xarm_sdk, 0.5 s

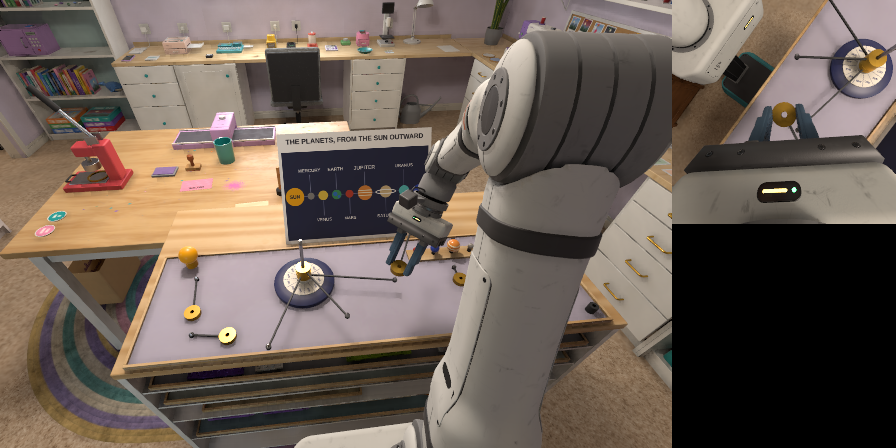R 420 -40 152, -32 38 -87, 76 65 0, 33. Base. Camera 7 141 658, 73 -8 -67, -11 -99 0
arm.set_servo_cartesian([419.6, -39.9, 151.7, -179.8, -29.7, 130.1])
arm.set_gripper_position(252)
base.move(0.0, 0.0, 0.0)

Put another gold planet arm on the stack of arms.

arm.set_servo_cartesian([458.3, 47.7, 186.2, -179.9, -30.2, 109.6])
arm.set_gripper_position(0)
